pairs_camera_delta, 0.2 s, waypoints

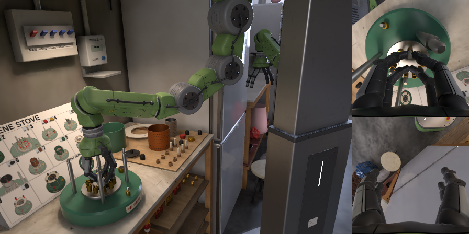R 483 -193 1462, 4 94 33, -91 17 -37, 126, tips 18 -74 147, 18 74 147, -18 74 147, -18 -74 147. L -242 195 815, 4 95 32, -82 22 -53, 5, tips 18 9 146, 18 -12 146, -18 -7 146, -18 4 146. Base. Camera 542, -4 -94 -33

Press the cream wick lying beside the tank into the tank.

R: position x=+0 y=+0 z=+0 | L: position x=+0 y=+0 z=+0 grip=-5 thumb thumb_x=+0 thumb_y=-12 thumb_z=-5 index index_x=+0 index_y=+16 index_z=-7 middle middle_x=+0 middle_y=+16 middle_z=-8 ring ring_x=+0 ring_y=-16 ring_z=-8 | base forward=+0 left=+0 turn_left=+0.0
